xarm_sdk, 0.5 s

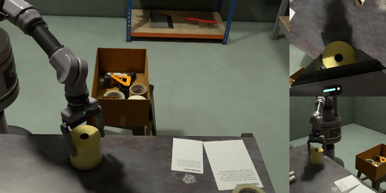R 517 -459 827, 12 -12 -99, -71 -71 0, 110. Camera 629 -1285 1697, 6 77 -63, 100 -3 5
arm.set_servo_cartesian([517.0, -459.2, 827.5, -179.8, -9.7, -45.1])
arm.set_gripper_position(848)

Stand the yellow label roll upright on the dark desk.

arm.set_servo_cartesian([517.3, -459.9, 796.7, -179.8, -9.9, -45.1])
